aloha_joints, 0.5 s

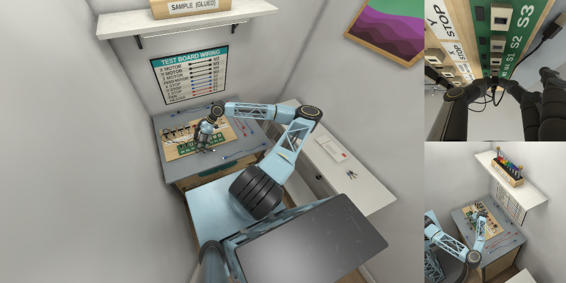R joints 69 96 80 125 -75 57 -131, 549 79 72, -5 59 -81, -100 -1 5, 9, tips 0 -18 175, 30 99 175, 0 14 178, -30 99 175. Torso joints 611. Base. Camera 5 177 898, 50 -20 -84, -37 -93 0
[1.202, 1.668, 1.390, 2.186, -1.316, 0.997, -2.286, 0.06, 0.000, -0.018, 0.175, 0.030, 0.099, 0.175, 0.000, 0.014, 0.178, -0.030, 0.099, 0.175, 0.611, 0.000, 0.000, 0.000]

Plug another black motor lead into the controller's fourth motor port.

[1.203, 1.676, 1.384, 2.181, -1.314, 0.995, -2.306, 0.00, 0.000, -0.001, 0.168, 0.030, 0.099, 0.175, 0.000, -0.012, 0.166, -0.030, 0.099, 0.175, 0.611, 0.000, 0.000, 0.000]
